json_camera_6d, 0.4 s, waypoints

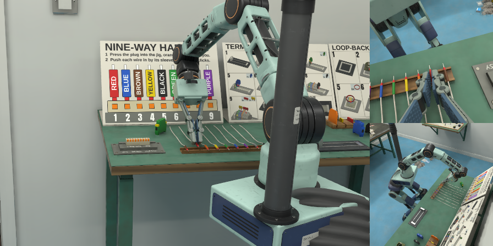R 33 43 1544, 11 92 -38, -97 2 -23, 5. Base. Camera 520, 5 -96 -28
{"arm": {"position": [0.033, 0.043, 1.544], "rotation": [0.204, -0.396, -0.895, -0.973, 0.020, -0.231], "gripper": 0.005}, "base": [0.000, 0.000, 0.000]}

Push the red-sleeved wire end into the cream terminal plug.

{"arm": {"position": [0.005, -0.023, 1.522], "rotation": [0.563, -0.117, -0.818, -0.826, -0.112, -0.553], "gripper": 0.000}, "base": [0.000, 0.000, 0.000]}
